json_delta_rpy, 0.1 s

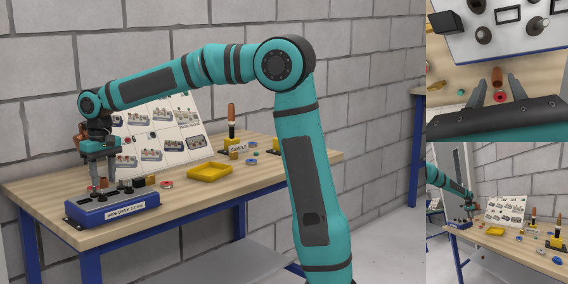R 572 407 59, 0 1 -100, -32 95 1, 46. Camera -772 704 517, 87 -42 -26, -44 -90 -3

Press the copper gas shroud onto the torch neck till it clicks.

{"arm": {"position": {"x": 0.1, "y": 0.1, "z": -6.4}}}
